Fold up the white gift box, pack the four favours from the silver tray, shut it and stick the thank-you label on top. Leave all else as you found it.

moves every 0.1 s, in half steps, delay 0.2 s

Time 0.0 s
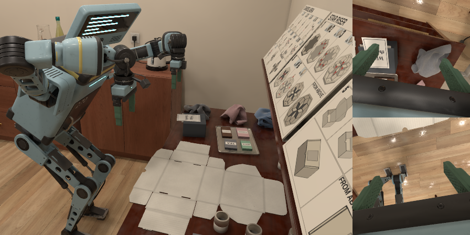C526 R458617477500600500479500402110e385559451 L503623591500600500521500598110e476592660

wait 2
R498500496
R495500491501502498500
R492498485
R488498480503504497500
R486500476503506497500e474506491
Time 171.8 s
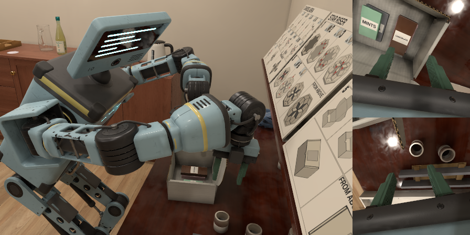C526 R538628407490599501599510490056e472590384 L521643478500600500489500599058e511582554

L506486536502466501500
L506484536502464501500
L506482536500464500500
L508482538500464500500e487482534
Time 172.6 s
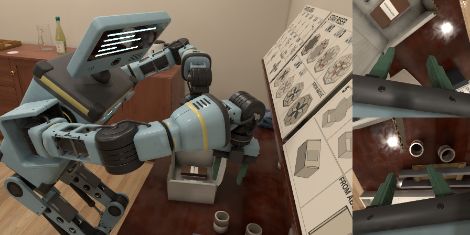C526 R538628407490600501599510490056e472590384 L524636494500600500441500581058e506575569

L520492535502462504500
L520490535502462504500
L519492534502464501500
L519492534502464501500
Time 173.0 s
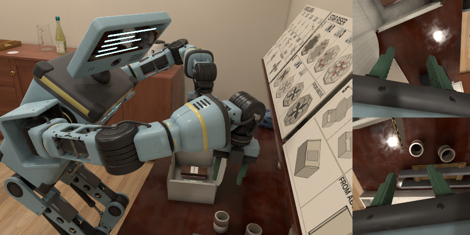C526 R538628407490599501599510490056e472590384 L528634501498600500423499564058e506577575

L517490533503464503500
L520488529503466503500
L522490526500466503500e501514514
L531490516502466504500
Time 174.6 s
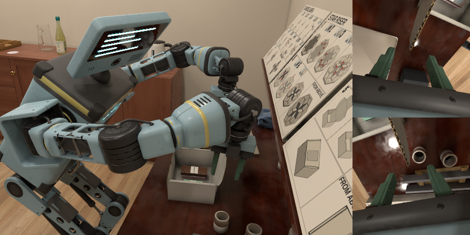C526 R538629413490600501598510484056e474590386 L546629505490599501401490496058e508579567

R499502526500506500500 L498502477
R499502523500504500500 L500502479
R497500519499504502500 L500504482
L499502489
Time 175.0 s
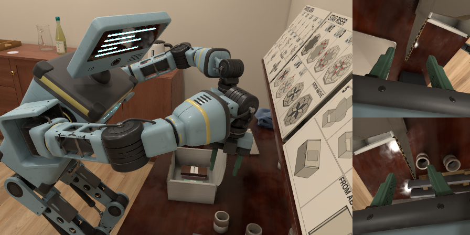C526 R538630420490600501597510478056e475591387 L546629500490599501401490496058e509579564

hold
hold
R500500500
R500500500500500500460 L500500500500500500460
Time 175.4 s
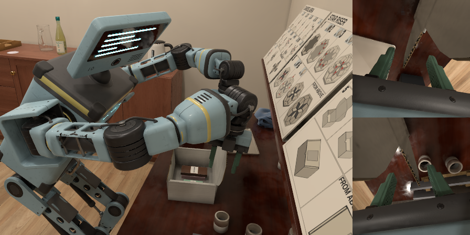C526 R538630422490599501597510477056e476591389 L546630497490599501401490496058e509580561

R500500500500500500460 L500500500500500500460
R500500500500500500460 L500500500500500500460
R500500500500500500465 L500500500500500500460
hold
hold
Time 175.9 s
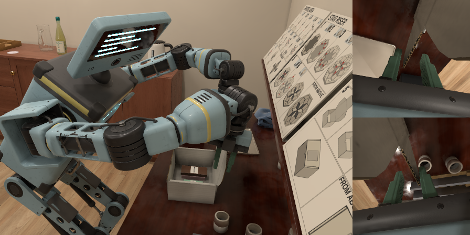C526 R538630422490599501597510476021e476591389 L546630497490599501401490496027e509580562

hold
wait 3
R497500500
hold
hold
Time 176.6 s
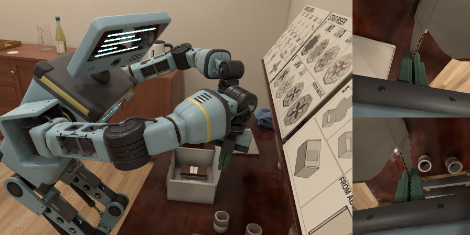C526 R538630422490599501597510477002e476591389 L546630497490599501401490497002e509580562

hold
R496500502500508500500 L496500499500492500500
R495498503500514500500e494492495 L494500498502484501500
R492498504498516499500 L493500496502482501500
R492498504498518499500 L493500496503482500500
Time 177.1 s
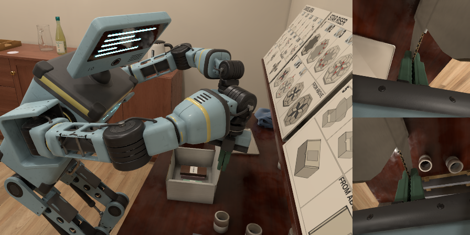C526 R537630422490599501597510476002e475591388 L546630497490599501401490496002e509579562

R493498505500518500500 L490500497503482500500
R495498506499518502500 L490500497502482501500
R495500509497520500500 L490500497502480501500
R494500508498522499500 L491502495503480500500
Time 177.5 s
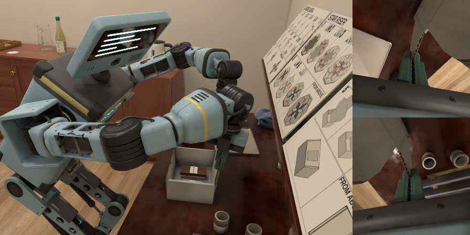C526 R535629423490599501592510463002e474590387 L544629497490599501402490481002e509578562

R494500508498520499500 L491502495503480500500
R494500508498520499500 L490500494503478500500e494488498
R492500509499522502500 L490500494503478500500
R492500509497524500500 L490500494503476500500
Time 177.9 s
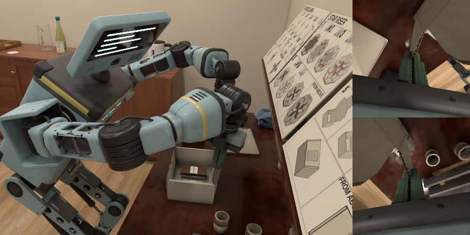C526 R534629424490599501586509450002e474589386 L542629497490599501405491469002e508577562

R492502509498524499500 L488500493503476500500
R492502509498524499500e495492496 L489500491503476500500
R491502511498526499500 L489500491503474500500
R493502512498528499500 L489500491503474500500
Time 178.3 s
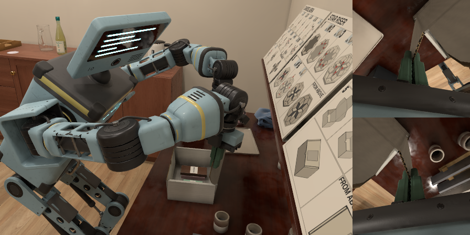C526 R532629425490600501576508435002e473589385 L539629496490600501413492451002e507575562

R491502514498528499500 L489500491503472500500
R491502514498528499500 L488500490503472500500
R491502514498530499500 L488500490501472498500
R491502514498530499500 L488500490501470498500
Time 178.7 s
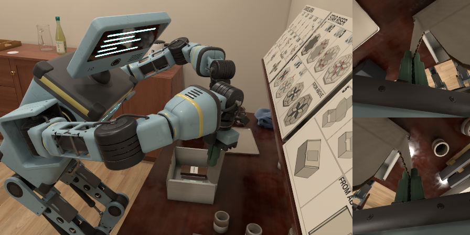C526 R530629427491600501561506421002e472588384 L537629494491600501424494435002e507574562

R493502515498530499500 L488500490501470498500e503502497
R493502515498532499500 L489500488501470498500
R494502516497532497500e496488502 L490500487501468498500
R494502516497530497500 L490500487501468498500e502502494
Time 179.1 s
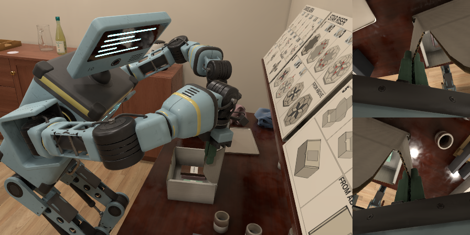C526 R528629430492600501543504410002e471587384 L535629492493600501440496420002e506572561

R493502515498530496500 L490500487501468498500e505510497
R493502515498530496500 L492502488500470497500
R493504515499530494500 L489502488501470496500
R493504515498530493500 L489502488499470494500e501500498
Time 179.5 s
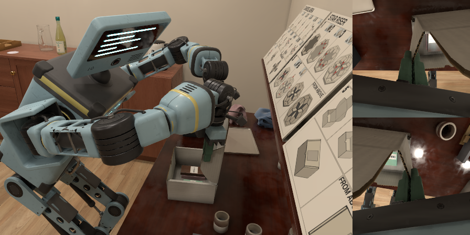C526 R527629433494600500521501402002e471584384 L532629489494600501461498408002e506573560

R491504514499530492500 L489504488499470492500e504510501
R491506514499528489500 L488506490498472490500
R488508511500524487500 L485506490497476487500e502504504
R487510510500520484500 L484508492497480485500e505508507
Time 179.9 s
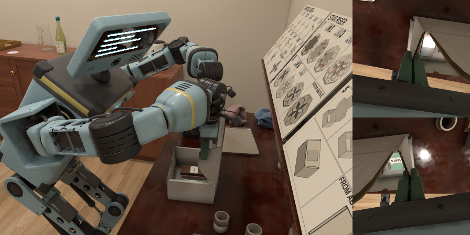C526 R525630436499600500499500400002e469583383 L530630487500600500482500402002e507573560

R484512507498514480500 L483512496497486482500
R481514505498510477500 L480514499497492479500e500502513
R479516503499506476500 L480514502496496476500e501508514
R480518502499502476500 L482516503496498476500
